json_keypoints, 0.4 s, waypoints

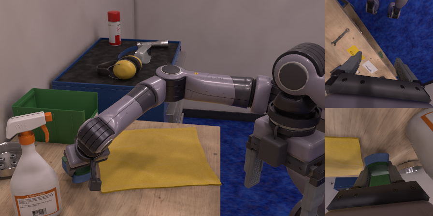R 513 -509 67, -7 -63 -77, 99 -11 0, 47. L 404 -1 255, 0 0 -100, 0 100 0, 94. Camera 828 255 629, -54 -72 -44, -80 60 1
{"right": {"points": [520.7, -433.5, 159.5, 479.4, -505.7, 66.7, 546.2, -513.0, 67.0]}, "left": {"points": [403.7, -0.5, 375.4, 403.6, 56.5, 255.3, 403.7, -57.5, 255.4]}}

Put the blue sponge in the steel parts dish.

{"right": {"points": [521.6, -478.4, 173.7, 500.4, -553.5, 76.7, 566.1, -548.6, 81.0]}, "left": {"points": [403.7, -0.4, 375.4, 403.6, 56.6, 255.4, 403.7, -57.4, 255.4]}}
